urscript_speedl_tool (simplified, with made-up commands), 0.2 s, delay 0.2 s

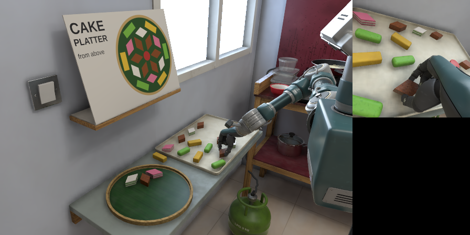R 214 637 1028, -19 98 -8, -42 0 91, 17, tips 15 24 125, 15 68 125, 7 44 67, -10 41 60, -21 40 55. Base. Camera 666, 0 42 91, 100 -1 0

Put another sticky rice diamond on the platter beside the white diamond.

speedl(in_tool([0.045, -0.005, -0.064, 0.00, 0.00, 0.00]), a=5)
rq_move(248)
set_thumb([0.000, 0.000, 0.000])
set_index([0.000, 0.000, 0.000])
set_middle([0.000, 0.000, 0.000])
set_ring([0.000, 0.000, 0.000])
set_little([0.000, 0.000, 0.000])
set_base([0.000, 0.000, 0.00])
